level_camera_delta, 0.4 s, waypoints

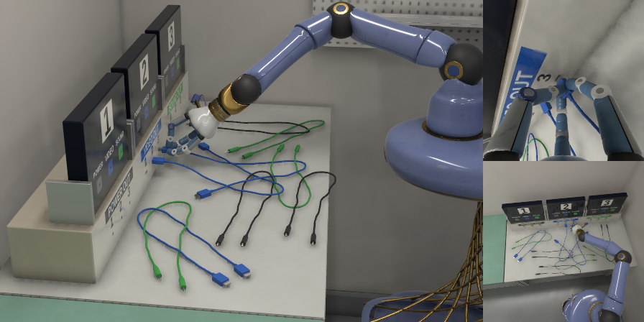R -179 796 1794, -78 63 -2, 63 78 -4, 10, tips 0 -6 142, 16 4 147, -16 5 146. Base. Camera 1645, 0 42 91, 100 -1 0

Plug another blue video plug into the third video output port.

R494499501500500500491t500501499i481498491m518496491
